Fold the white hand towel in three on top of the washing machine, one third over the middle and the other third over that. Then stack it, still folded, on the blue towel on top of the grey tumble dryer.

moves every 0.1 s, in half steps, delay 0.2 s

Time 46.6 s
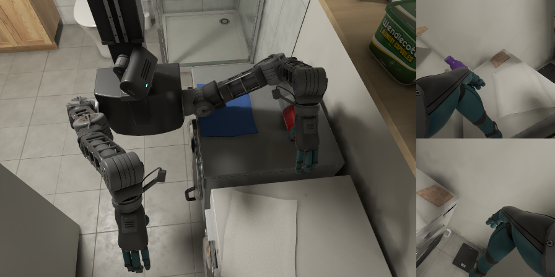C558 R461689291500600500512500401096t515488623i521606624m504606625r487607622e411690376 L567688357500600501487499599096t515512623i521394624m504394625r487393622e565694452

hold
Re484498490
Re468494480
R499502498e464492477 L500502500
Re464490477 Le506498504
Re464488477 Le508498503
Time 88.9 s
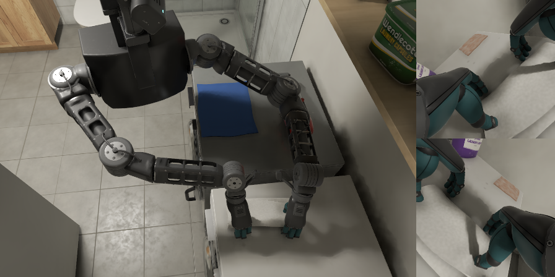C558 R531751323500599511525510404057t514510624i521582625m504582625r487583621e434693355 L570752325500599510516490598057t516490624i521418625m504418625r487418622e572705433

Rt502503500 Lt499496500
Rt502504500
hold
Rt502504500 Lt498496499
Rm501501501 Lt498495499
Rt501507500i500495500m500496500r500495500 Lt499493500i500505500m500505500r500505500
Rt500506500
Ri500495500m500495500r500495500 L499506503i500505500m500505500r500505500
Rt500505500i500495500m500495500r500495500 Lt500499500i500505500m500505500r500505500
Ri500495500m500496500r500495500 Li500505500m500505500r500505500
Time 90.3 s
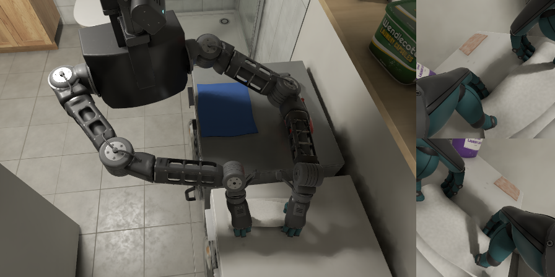C558 R531751324500599511525511404044t515513624i521571625m504572625r487572621e434693355 L571752325500599510516490598045t515489624i521429625m504429625r487429622e572705433

Ri500495500m500496500r500495500 Li500504500m500505500r500505500
Ri500495500m500496500r500495500 Li500504500m500505500r500505500
Ri500495500m500495500r500495500 Li500505500m500505500r500505500
R499508503i500495500r500495500 Li500505500m500505500r500505500
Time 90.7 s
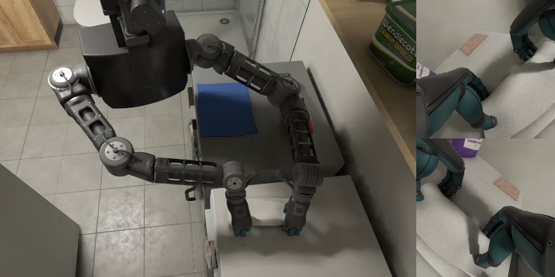C558 R531751323500599511525511404040t515512624i521565625m504567625r487565621e434693355 L571752325500599510516490598040t515489624i521433625m504435625r487435622e572705433

Ri500495500m500495500r500495500 L499510503i500505500m500505500r500505500
R497506504i500494500m500495500r500495500 Li500505500m500506500r500505500
Ri500494499m500495500r500495500 Li500506500m500506500r500505500
Ri500494499m500495500r500495500 Li500506500m500506500r500506500
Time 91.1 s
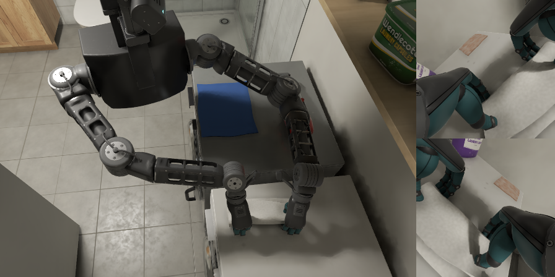C558 R531751323500599511525511404034t515511624i521560626m504561625r487559622e434693355 L571752325500599510516490598035t515490624i521439626m504441626r487441622e572705433

R499508503i500494500m500495500r500495500 Li500506499m500506499r500506500
Rm500495500r500495500 Li500507499m500506499r500506500
Ri500494500m500495500r500495500 Li500506500m500506500r500506500
Ri500494499m500495500r500495500 L497508504i500505500m500505500
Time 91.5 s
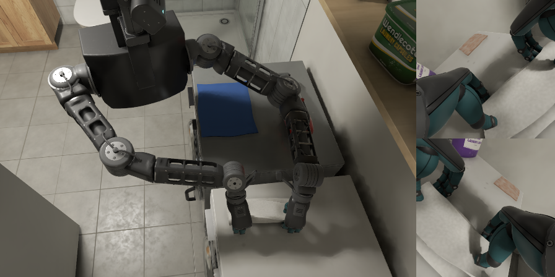C558 R531751323500599511525511404028t515511624i521554626m504555625r487553622e434693355 L571752325500599510516490598028t515489624i521446625m504449625r487449622e572705433

R497506504i500494498m500495500r500496500 Li500506499
Rm500495500 Lt501480498i499508497m500503498
Rt501518499i499493498m500497499 Lt502463492i498516492m501508495
Rt502536492i498485493m501493495 L499508503t505448482i497523487m501513493
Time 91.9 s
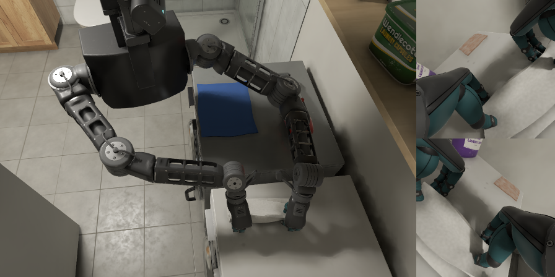C558 R531751323500599511525511404023t515511624i522548625m504549626r487548622e434693355 L570752325500599510516490598019t515487624i521454624m504453625r487453622e572705433

R497508504t505551483i496476487m501489493 Lt505452480i497522486m501512493
Rt505548480i497477486m501487493 Li497520488
Rm500487493 Lt505454479
Rt505542480m500486492 Li497521487
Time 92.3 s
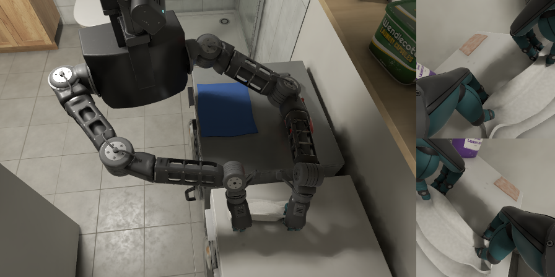C558 R531751323500599511525510404005t516526623i521544624m506547624r487547622e434693355 L570752325500599510516490598006t515476623i521457623m505455625r487452622e572705433

R497510504t505542480 Lt505453479
Rt505543480
Rm501487493
R497502504498498501500 L498504505498498501500
R498484501496490500500t505543479 L497484512496492502500
